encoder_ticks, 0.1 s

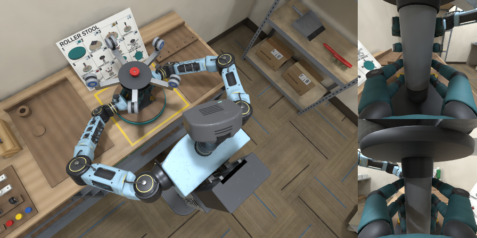R joints 83 40 -112 85 34 59 137, 512 -5 970, 0 97 23, 100 0 -1, 45, tips 18 -29 130, 19 32 131, -19 32 131, -19 -29 131. L joints 75 42 -102 83 11 49 149, 512 3 903, 0 -100 -1, -100 0 1, 45, tips 18 30 130, 19 -31 131, -19 -31 131, -19 30 131. Torso joints 611. Base. Camera 36 216 1861, 22 -29 -93, -63 -77 9
2996,2509,774,3011,2440,2717,3602,45,18,-29,130,19,32,131,-19,32,131,-19,-29,131,2899,2523,888,2992,2174,2610,3747,45,18,30,130,19,-31,131,-19,-31,131,-19,30,131,611,0,0,2048

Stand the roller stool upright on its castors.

3013,2523,780,3039,2445,2701,3610,30,19,-6,123,19,-3,118,-19,-3,118,-19,4,118,2914,2537,893,3019,2176,2602,3755,30,19,8,124,19,4,118,-19,4,118,-19,-4,118,613,0,0,2048
